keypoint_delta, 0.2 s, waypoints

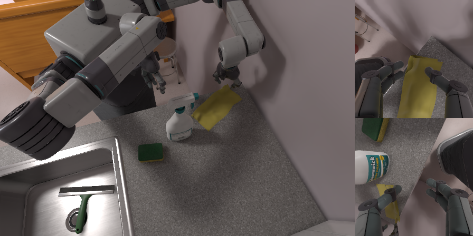R -86 561 442, 17 97 -19, -65 26 71, 51, tips 0 -34 145, 12 34 147, -12 33 147. L 217 620 510, 20 95 24, 79 -1 -61, 42, tips 0 31 145, 12 -28 146, -12 -28 146. Camera 1602, -1 88 47, 100 1 0

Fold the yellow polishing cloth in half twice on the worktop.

R500500500t500500500i500500500m500500500 L497518506505499494505498507t500500500i500498501m500498501
